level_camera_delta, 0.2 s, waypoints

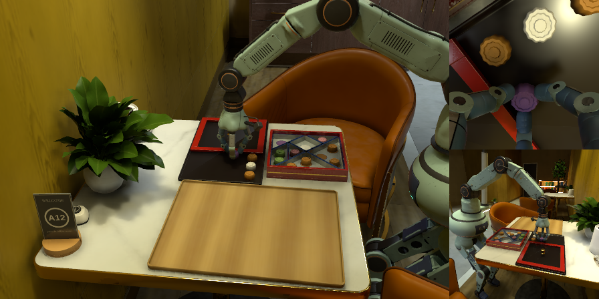R 13 751 1277, 0 100 0, -92 0 -40, 25, tips 0 -20 147, 18 11 146, -18 11 146. Base. Camera 1538, -1 50 86, 100 2 0

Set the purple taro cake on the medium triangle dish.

R534464517500498500485t500505498i494496497m507496497 B501500500
